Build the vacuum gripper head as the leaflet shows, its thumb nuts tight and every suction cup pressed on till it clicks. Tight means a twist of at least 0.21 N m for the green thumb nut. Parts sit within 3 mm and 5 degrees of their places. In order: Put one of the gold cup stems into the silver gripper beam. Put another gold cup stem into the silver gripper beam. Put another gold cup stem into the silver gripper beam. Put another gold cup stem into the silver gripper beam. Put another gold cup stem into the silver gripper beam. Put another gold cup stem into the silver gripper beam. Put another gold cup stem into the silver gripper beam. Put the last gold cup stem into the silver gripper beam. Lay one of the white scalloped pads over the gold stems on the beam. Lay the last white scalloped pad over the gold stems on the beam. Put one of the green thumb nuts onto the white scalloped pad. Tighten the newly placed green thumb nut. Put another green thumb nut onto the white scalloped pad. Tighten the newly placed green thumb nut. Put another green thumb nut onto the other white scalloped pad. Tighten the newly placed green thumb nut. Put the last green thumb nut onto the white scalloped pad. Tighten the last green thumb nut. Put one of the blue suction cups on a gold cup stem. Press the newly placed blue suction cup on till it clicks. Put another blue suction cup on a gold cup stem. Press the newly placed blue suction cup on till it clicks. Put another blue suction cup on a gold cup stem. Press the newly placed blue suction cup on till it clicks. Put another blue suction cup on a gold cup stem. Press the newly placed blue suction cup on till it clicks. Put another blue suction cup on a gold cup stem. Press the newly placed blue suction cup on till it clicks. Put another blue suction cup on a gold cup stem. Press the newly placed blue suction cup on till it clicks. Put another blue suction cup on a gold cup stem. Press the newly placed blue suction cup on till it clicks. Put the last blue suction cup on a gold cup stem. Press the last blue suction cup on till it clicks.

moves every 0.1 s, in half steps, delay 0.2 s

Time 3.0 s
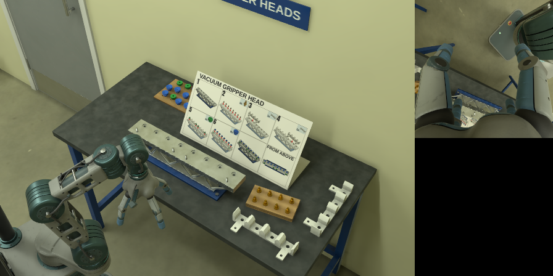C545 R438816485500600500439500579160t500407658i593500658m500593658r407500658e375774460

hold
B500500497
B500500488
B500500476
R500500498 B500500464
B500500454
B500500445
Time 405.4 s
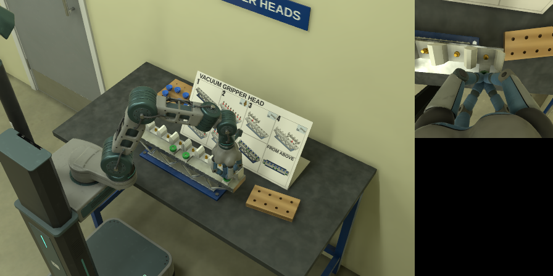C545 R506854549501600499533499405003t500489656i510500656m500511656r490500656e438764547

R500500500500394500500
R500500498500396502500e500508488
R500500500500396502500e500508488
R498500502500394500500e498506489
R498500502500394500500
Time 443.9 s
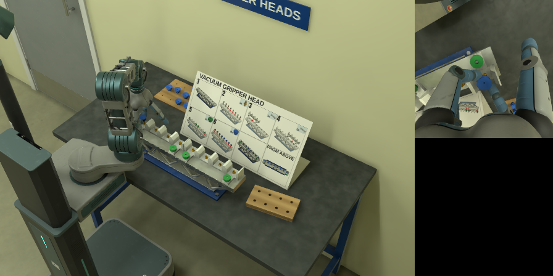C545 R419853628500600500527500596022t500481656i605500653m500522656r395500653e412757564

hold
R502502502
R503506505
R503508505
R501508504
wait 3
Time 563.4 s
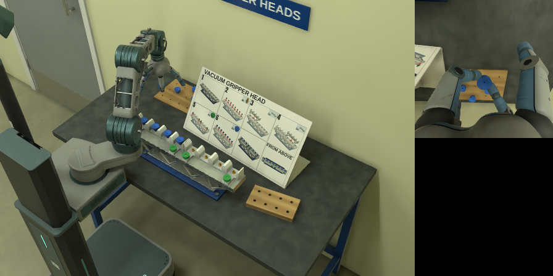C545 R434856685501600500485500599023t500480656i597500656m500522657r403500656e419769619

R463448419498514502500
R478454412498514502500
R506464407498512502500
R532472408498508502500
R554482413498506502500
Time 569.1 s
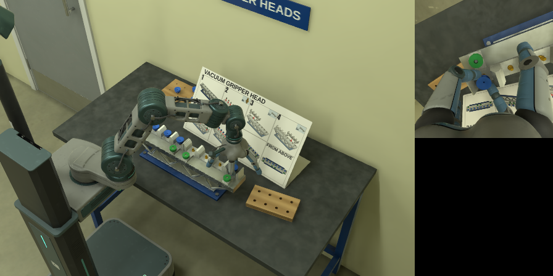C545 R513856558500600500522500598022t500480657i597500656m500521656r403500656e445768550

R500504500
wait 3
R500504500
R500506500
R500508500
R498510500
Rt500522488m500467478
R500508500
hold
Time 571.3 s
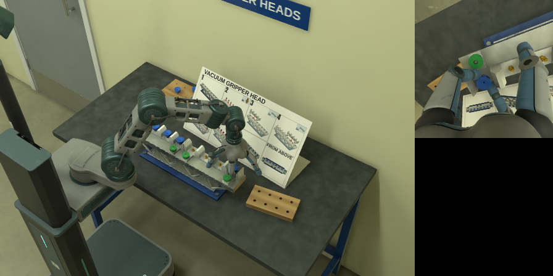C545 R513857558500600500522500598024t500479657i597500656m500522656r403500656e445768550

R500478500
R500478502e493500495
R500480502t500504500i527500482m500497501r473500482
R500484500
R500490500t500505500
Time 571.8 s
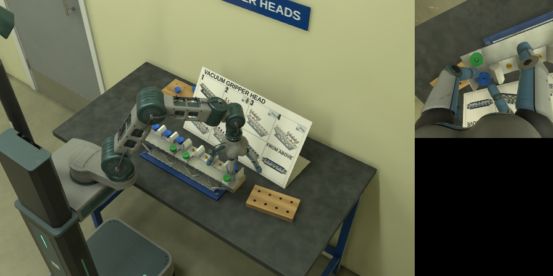C545 R513853558500600500522500598033t500474657i597500656m500526656r403500656e444767550

R500496500t500504500m500496500
Rt500502499i502500498m500496498r498500498
Rt500507497i498500502m500488495r502500502
Rt500502499i500500499m500497499r500500499
Rt500508497i497500502m500489495r503500502
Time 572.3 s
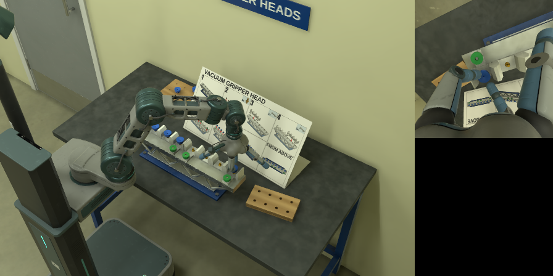C545 R513850558500600500522500598022t500480657i624500639m500521657r376500639e443767549

Rt500500502i502500498m500501503r498500498
Rt500500502
Rt500500503m500503504
Rt500503501i501500499m500498502r499500499
Rt500505500m500496500
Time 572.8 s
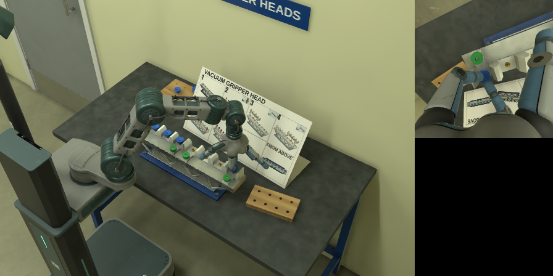C545 R513850558500600500522500598011t500485657i623500639m500515656r377500639e443767549

Rt500505500m500495500
Rt500505500m500494500
Rt500505500m500495500
Rt500504500m500495500
Rt500509495i498500502m500487493r502500502
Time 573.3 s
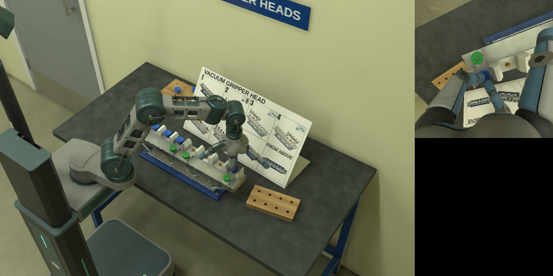C545 R513850558500600500522500598002t500490658i624500638m500511658r376500638e443767549

Rt500517489i494500505m500474483r506500505
Rt500524483i493500506m500465472r507500506
Ri493500505m500466473r507500505
Ri493500505r507500505
R500502500t500522485i493500505r507500505
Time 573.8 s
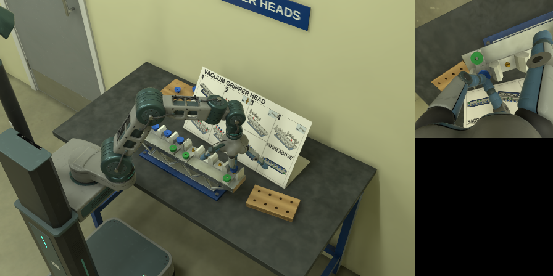C545 R513850558500600500522500598000t500495656i619500642m500507657r381500643e443767549

R500504500i493500505r507500505
R500506500i493500505r507500505
R500506500i493500504r507500504
R500508500i493500504r507500504
R500508500i492500504r508500504
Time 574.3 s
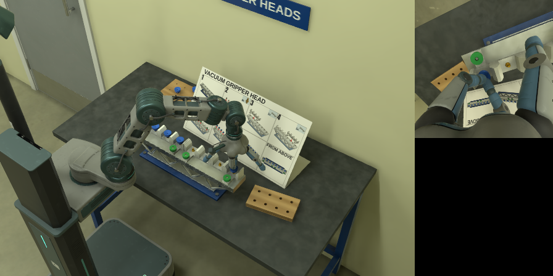C545 R513851558500600500522500598000t500495656i609500650m500507657r391500650e443767549

R498510500
R498514498i495500503r505500503
R498518498i496500502r504500502
R498520498i497500502r503500502
R498518498m500467474
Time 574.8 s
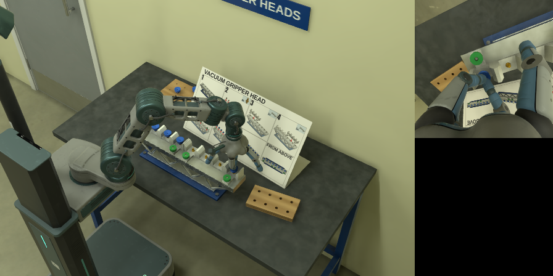C545 R513852558501600500522500598000t500495656i600500654m500507657r400500654e444767549

R498520498
R498522498
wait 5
R498508498
R498492498
R498478498
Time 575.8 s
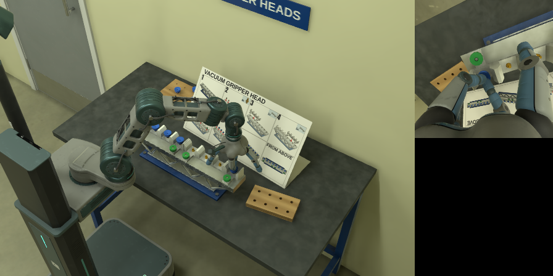C545 R513853558501600500522499598000t500495656i598500656m500507657r402500656e444768549

R498464500
R495462503
R495462507500502500500
R480460519500506500500
R461458533500510500500
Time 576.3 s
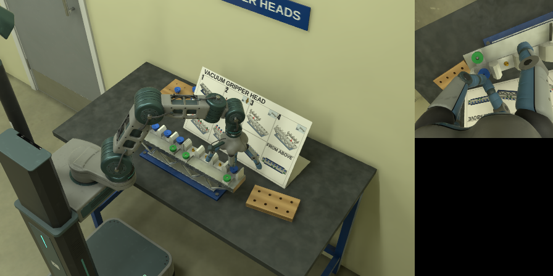C545 R512847558500600500522500598000t500495656i598500656m500507657r402500656e442766549

R444462548500510500500
R432468558500510500500
R424482565500510502500
R420494566500508502500
R420500568500508502500t500516490i507500496m500475482r493500496
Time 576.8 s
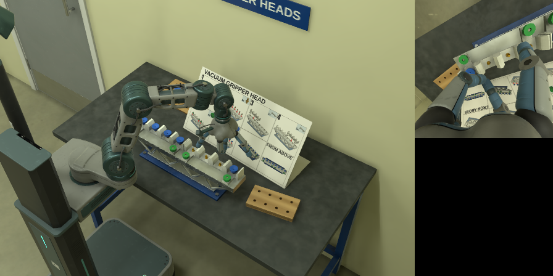C545 R501837567501600500530500596000t500495656i598500656m500507657r402500656e431761552

R422498568500508502500t500503497i517500490m500491494r483500490e453490499
R420498568502506502500t500494501i520500487m500504500r480500487
R420500566502506502500t500494501i515500490m500505500r485500490
R420502568502506502500i512500491r488500491
R421502570500506502500t500494501m500506501r492500494
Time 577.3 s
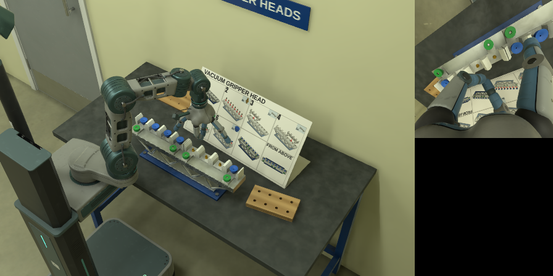C545 R481836585501600500537500593000t500492657i611500648m500508657r389500648e417757553

R422500568500506502500t500496500i506500495r494500495
R420500566502508502500
R420500566502508502500
R422500566502506502500
R422500568500506502500
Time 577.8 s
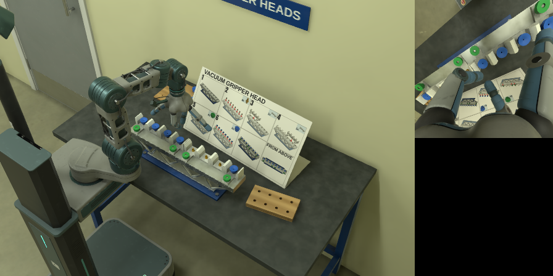C545 R460836602501600500543500590011t500485658i623500639m500515658r376500639e409756553

R421502570500506500500t500497500m500503500
R421502570502506500500
R423502571502506502500t500497500
R428504576500508502500
R435508583500510502500t500495500m500506500
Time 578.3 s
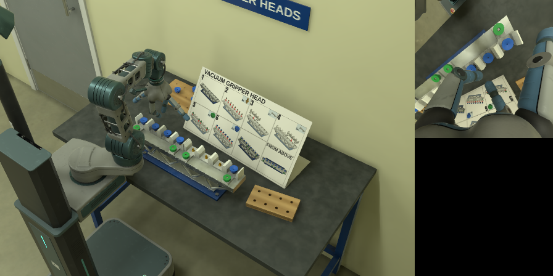C545 R439836620501600500548500588015t500483657i624500638m500517658r376500638e409757556

R446512589502514502500t500495500
R456512591502518500500t500495500
R463514595502522500500t500495500m500505500e510500587
R469516598502522500500t500495500m500505500
R483520599502520500500t500494500m500507500
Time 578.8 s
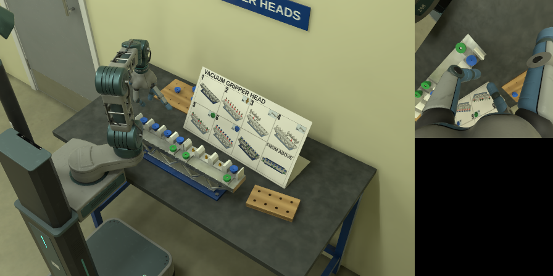C545 R423838642501600499558500581027t500477657i624500638m500523658r376500638e411756573

R494522603502520500500
R509526602502522500500
R524530596502524500500
R540532589502524500500
R549534585502522498500
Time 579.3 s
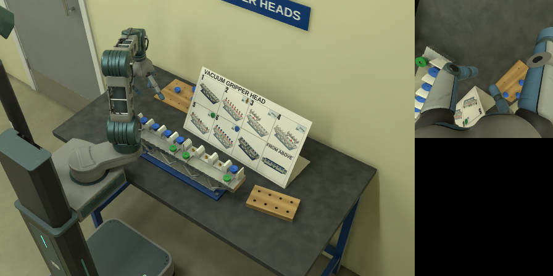C545 R419844668500600499573501568041t500470657i624500638m500530658r376500638e412759600

R553534582502522498500
R553534582502522498500
R555536582502522498500
R557538582502522498500
R557542576502520498500
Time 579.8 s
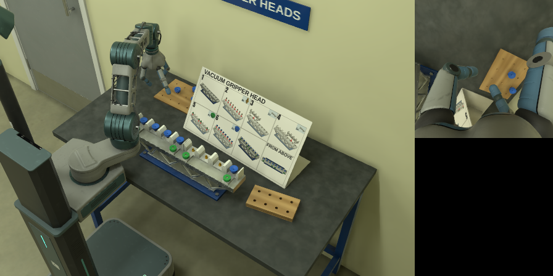C545 R431852691500600499586501551042t500470657i624500638m500531658r376500638e415768623

R557550566502514498500
R553558555502508498500
R549562544
R539558530
R529552520
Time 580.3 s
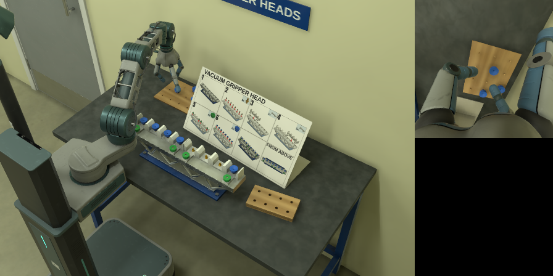C545 R444864709500600499593501538042t500470657i624500638m500531658r376500638e421785643

R515544509
R507538503
R502524500
hold
hold
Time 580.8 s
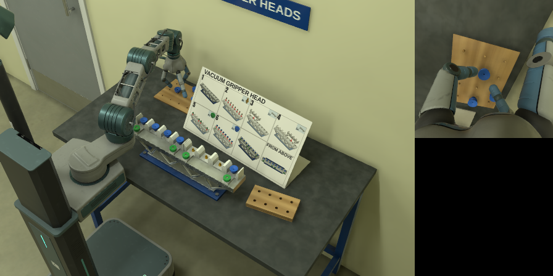C545 R450878714500600499593500538042t500470657i624500638m500531658r376500638e424795650

hold
hold
R502510498
R503520496e507512497
R502526498
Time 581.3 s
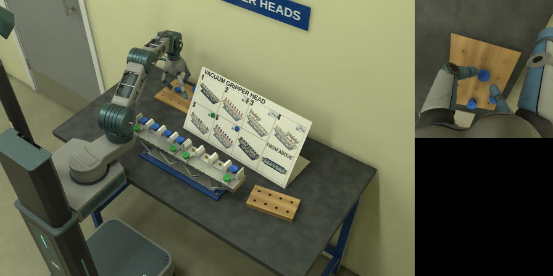C545 R450879714500600500593500538042t500470657i624500638m500531658r376500638e424795650

R502524498
R500522500
R500520500
R502512500
hold
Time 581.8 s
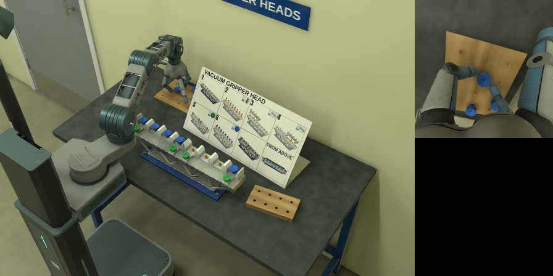C545 R450885714500600499593500538042t500470657i624500638m500531658r376500638e425798650

R500500500
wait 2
Rt500505500m500494500
hold
Rt500505500m500494500
Rt500505500m500494500
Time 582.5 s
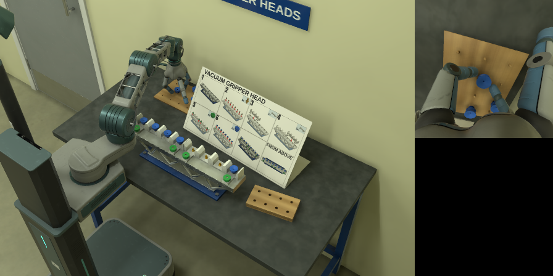C545 R451886714500600500593500538037t500472658i624500638m500528658r376500638e425799650

Rt500505500m500494500
Rt500505500m500494500
Rt500504498m500493497
Rt500511494i496500504m500482490r503500502
Rt500517490i493500506m500472483r506500505
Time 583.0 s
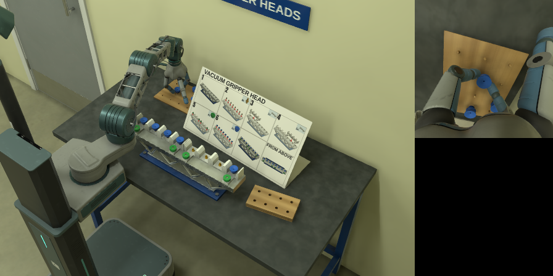C545 R451886714500600500593500538026t500477658i624500638m500523659r376500638e425799650

Rt500519490m500471482r507500506
Rt500519490i493500505m500471482r507500505
Ri493500505r507500505
Ri493500505r507500505
Ri493500505r507500505
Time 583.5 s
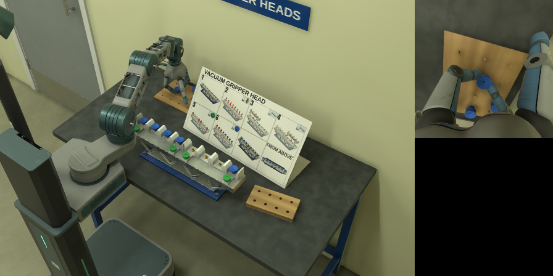C545 R451886714500600500593500538023t500479656i616500645m500521657r384500645e425799650

Ri493500505r507500505
Ri493500504r507500504
Ri493500504r507500504
Ri494500503r507500504
Ri494500503r507500504
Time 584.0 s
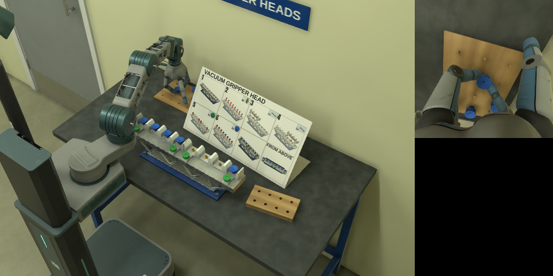C545 R451886714500600500593500538023t500479656i606500652m500521657r394500651e425799650

R498498500
R498486500t500518491i496500502
R500474500
R502466500
R500468500
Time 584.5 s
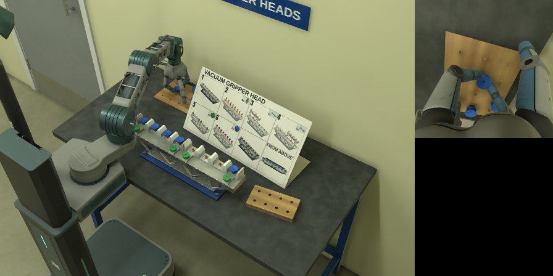C545 R450884714500600500593500538023t500479656i599500655m500521657r402500656e425798650

R496468499
R493466495
R487464483
R481462474
R468454457
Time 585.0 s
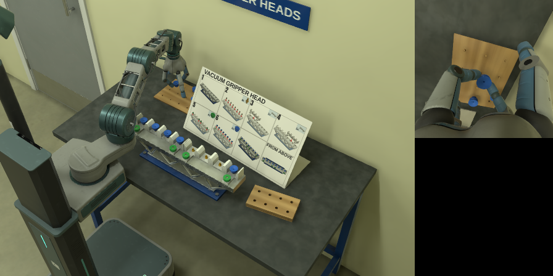C545 R450876713500600500593500538023t500479656i598500656m500521657r402500656e424794648

R454446442500498500500
R448442433
R444440430
R445442428498498502500e480444423
R445444426
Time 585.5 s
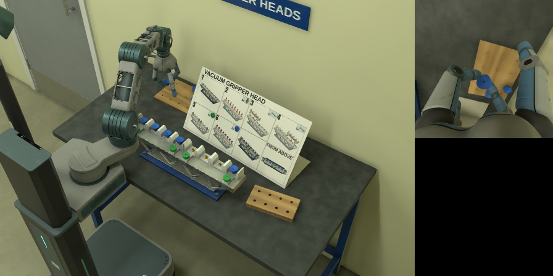C545 R439863700501600501592499539023t500479656i598500656m500521657r402500656e420778635

R448446423498498502500
R446448422498496502500
R448452419
R460456413498498502500
R479460408498498502500
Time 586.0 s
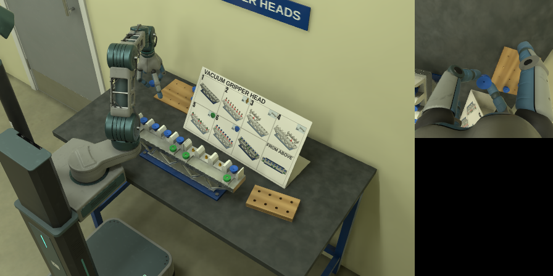C545 R425848680501600501591499541023t500479656i598500656m500521657r402500656e414764614

R498466404498498502500
R525474403498498502500
R543482404
R555488407498498502500
R556490409
